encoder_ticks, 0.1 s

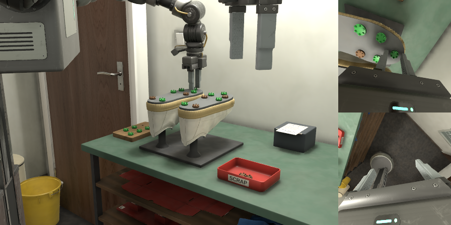R joints -26 141 16 119 -49 29 150, 437 -408 441, 0 0 -100, 0 -100 0, 110. L joints 98 52 -123 80 -64 9 -105, 538 492 215, 0 0 -100, 70 72 0, 34. Torso joints 909. Camera 245 -949 508, 13 96 -26, 99 -13 -2
1755,3656,2233,3400,1486,2383,3750,110,3162,2638,653,2957,1315,2154,848,34,909

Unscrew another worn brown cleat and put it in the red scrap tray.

1755,3657,2233,3400,1486,2383,3751,110,3168,2641,653,2963,1309,2155,848,34,909
